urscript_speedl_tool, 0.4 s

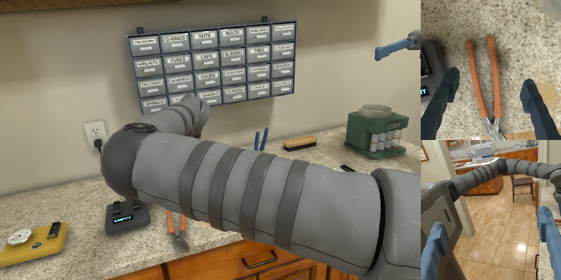R 471 100 674, -78 14 -62, -62 3 79, 124. L -118 437 692, -22 96 18, 96 25 -16, 87. Camera 533, -3 39 92, 100 8 0

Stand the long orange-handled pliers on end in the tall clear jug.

speedl(in_tool([0.000, 0.000, 0.000, 0.00, 0.00, 0.00]), a=5) # right
rq_move(0) # right
speedl(in_tool([-0.021, -0.046, 0.039, -0.29, 0.09, -0.57]), a=5) # left
rq_move(76) # left
